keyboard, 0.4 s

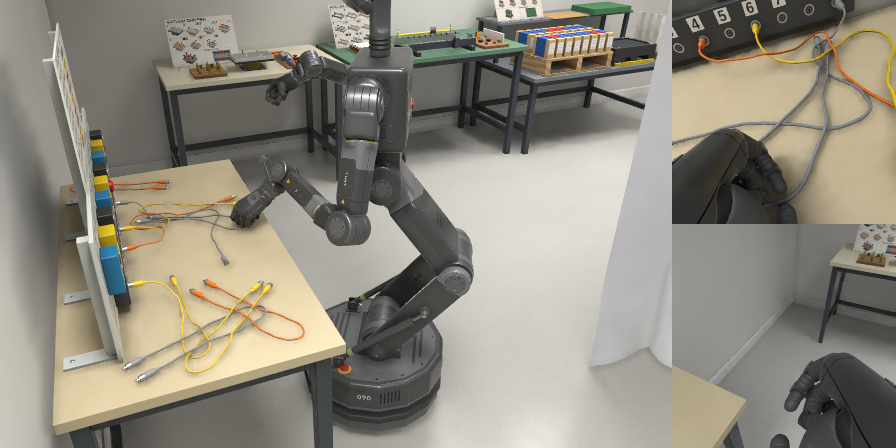R -252 644 2092, -48 83 -28, -50 0 87, 12, tips 17 28 106, 17 66 108, 6 44 74, -10 40 66, -21 39 60. L -303 885 1630, -20 93 31, 85 1 53, 3, tips 18 -33 106, 19 -58 108, 6 -43 74, -10 -40 66, -21 -39 60. Base. Camera 880, -1 48 88, 100 2 0

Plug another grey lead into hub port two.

L> d9 s11 x3 thumb 0 -4 0 index 0 5 0
